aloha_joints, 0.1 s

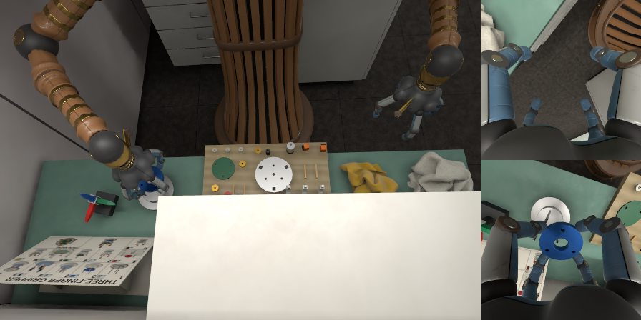R joints 71 67 -99 114 65 -91 -16, 578 -355 164, 0 0 -100, 51 86 0, 81, tips 0 -50 178, 51 0 178, 0 50 178, -50 0 178. L joints -59 -55 67 130 50 -97 104, 340 499 109, 0 0 -100, -1 -100 0, 150, tips 0 85 179, 85 0 179, 0 -84 179, -84 0 179. Torso joints 498. Base. Camera 861 50 1125, -33 -10 -94, -1 99 -10
[-1.032, -0.964, 1.171, 2.272, 0.868, -1.691, 1.807, 0.77, 0.000, 0.085, 0.179, 0.085, 0.000, 0.179, 0.000, -0.084, 0.179, -0.084, 0.000, 0.179, 1.244, 1.168, -1.728, 1.982, 1.141, -1.590, -0.276, 0.41, 0.000, -0.050, 0.178, 0.051, 0.000, 0.178, 0.000, 0.050, 0.178, -0.050, 0.000, 0.178, 0.498, 0.000, 0.000, 0.000]

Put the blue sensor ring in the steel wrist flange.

[-1.033, -0.965, 1.173, 2.272, 0.869, -1.693, 1.807, 0.77, 0.000, 0.085, 0.179, 0.084, 0.000, 0.179, 0.000, -0.085, 0.179, -0.085, 0.000, 0.179, 1.277, 1.175, -1.733, 1.941, 1.138, -1.571, -0.327, 0.34, 0.000, -0.033, 0.172, 0.023, 0.000, 0.168, 0.000, 0.024, 0.169, -0.023, 0.000, 0.169, 0.498, 0.000, 0.000, 0.000]
